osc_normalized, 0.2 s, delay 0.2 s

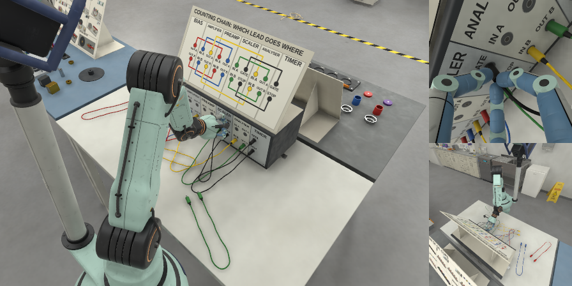R 535 188 123, 82 -2 -57, -57 0 -82, 7, tips 0 -19 147, 8 -1 140, -8 -1 140. Base. Camera -130 -355 925, 52 46 -72, 66 -75 0

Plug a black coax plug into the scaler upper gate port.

[0.000, 0.000, 0.000, 0.000, 0.000, 0.000, 0.87, 0.000, 0.000, 0.000, 0.000, 0.000, 0.000, 0.000, 0.000, 0.000, 0.000, 0.000, 0.000]
